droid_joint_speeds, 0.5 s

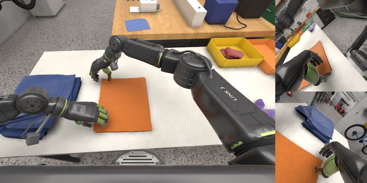R joints 79 -6 -87 52 105 -56 -44, 501 186 37, 0 4 -100, -5 100 4, 45, tips 15 17 124, 21 77 126, 4 77 125, -12 78 121, -28 80 109. L joints 61 82 -82 140 98 -44 -40, 256 171 36, 0 -10 -100, -7 99 -10, 44, tips 15 -17 125, 21 -76 125, 4 -76 125, -13 -76 122, -28 -79 110. Torso joints 349. Base. Head 0 55. Camera 94 3 506, 57 0 -82, 0 -100 0

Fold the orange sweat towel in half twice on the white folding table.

[0.19, 0.18, -0.06, 0.24, -0.03, 0.05, 0.43, 0.55, 0.000, 0.003, 0.000, 0.000, -0.002, 0.000, 0.000, -0.002, 0.000, 0.000, -0.002, 0.000, 0.002, -0.002, 0.000, 0.22, -0.05, 0.20, 0.02, -0.05, -0.20, 0.55, 0.54, 0.000, 0.000, 0.000, 0.000, 0.000, 0.000, 0.000, 0.000, 0.000, 0.000, 0.000, 0.000, 0.000, 0.000, 0.000, -0.001, 0.000, 0.000, 0.000, 0.00, 0.00]
